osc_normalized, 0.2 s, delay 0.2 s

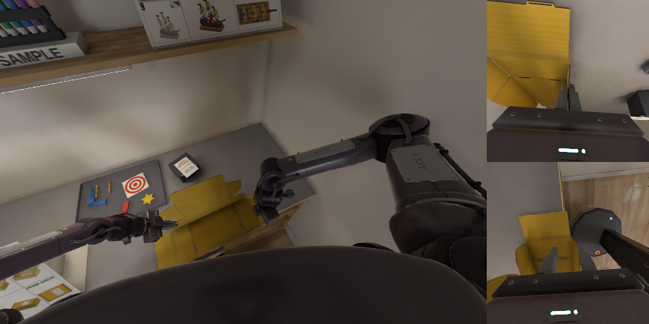R 321 -120 920, 0 0 -100, -96 -28 0, 40. L 356 260 853, 17 -59 -79, 96 28 -1, 2. Base. Head -9 54. Camera 127 -9 1586, 57 -9 -82, -15 -99 0

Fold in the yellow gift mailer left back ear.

[0.010, -0.030, 0.003, 0.000, 0.000, 0.000, 0.27, 0.000, -0.003, 0.001, 0.000, 0.000, 0.000, 1.00, 0.000, 0.000, 0.000, 0.000, 0.000]
